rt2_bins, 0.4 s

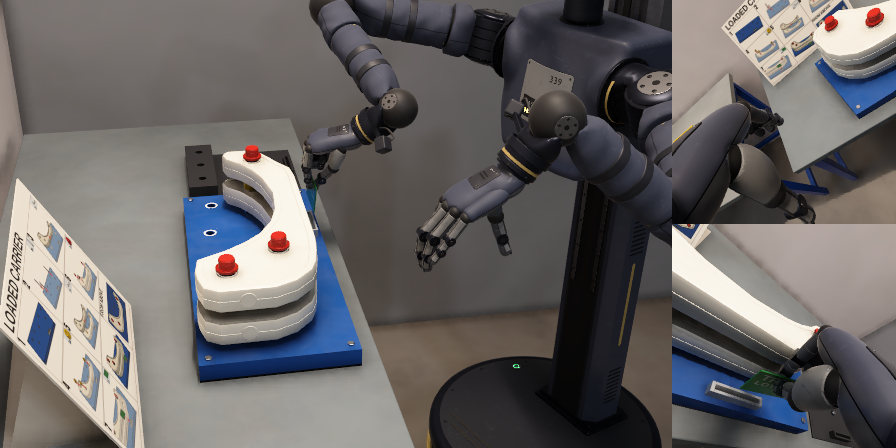R 507 -191 115, 18 -25 -95, 82 -50 28, 0, tips 14 43 124, 17 52 125, 7 45 63, -10 42 56, -22 41 51. L 579 355 257, 0 0 -100, -94 35 0, 96, tips 15 12 123, 21 -106 124, 4 -106 125, -13 -107 122, -28 -104 102. Base. Camera 1308 1228 903, -45 -76 -47, -86 51 1

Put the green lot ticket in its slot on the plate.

0 134 138 117 126 129 127 255 129 128 128 128 128 128 128 128 128 127 129 128 128 128 128 128 128 128 128 128 128 0 128 128 128 128 128 128 128 128 128 128 128 128 128 128 128 128 128 128
